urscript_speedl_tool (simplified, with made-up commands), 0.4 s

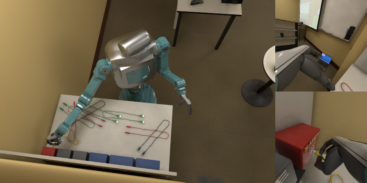R -720 1638 234, -6 88 -46, -99 0 14, 0, tips 20 35 106, 21 55 108, 7 45 62. L 279 1589 476, -37 58 -73, -89 0 45, 96, tips 15 12 123, 21 -106 124, 4 -106 125. Base. Camera 1781, -4 92 38, 100 4 0

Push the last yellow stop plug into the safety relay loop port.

right: speedl(in_tool([0.012, 0.000, -0.011, 0.00, 0.00, 0.00]), a=5)
right: rq_move(255)
right: set_thumb([0.000, 0.000, 0.000])
right: set_index([0.000, 0.000, 0.000])
right: set_middle([0.000, 0.000, 0.000])
left: speedl(in_tool([0.000, 0.000, 0.000, 0.00, 0.00, 0.00]), a=5)
left: rq_move(0)
left: set_thumb([0.000, 0.000, 0.000])
left: set_index([0.000, 0.000, 0.000])
left: set_middle([0.000, 0.000, 0.000])
set_base([0.000, 0.000, 0.000])
